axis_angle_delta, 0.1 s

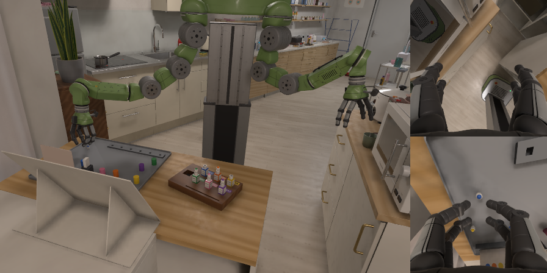R 342 -684 54, 13 -5 -99, 39 92 0, 28, tips 19 -22 147, 18 22 147, -18 22 146, -18 -22 147. L 391 508 254, 15 15 -98, 46 -89 -6, 126, tips 18 74 147, 18 -74 147, -18 -74 147, -18 74 147. Base. Camera 1491 -75 672, -90 -3 -43, -5 100 4

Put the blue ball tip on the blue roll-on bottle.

right position: -0.1 0.1 -0.4; gripper: 2.7; thumb: 0.0 0.0 0.0; index: 0.0 0.0 0.0; middle: 0.0 0.0 0.0; ring: 0.0 0.0 0.0
left position: 0.0 0.0 0.0
base: 0.0 0.0 0.0
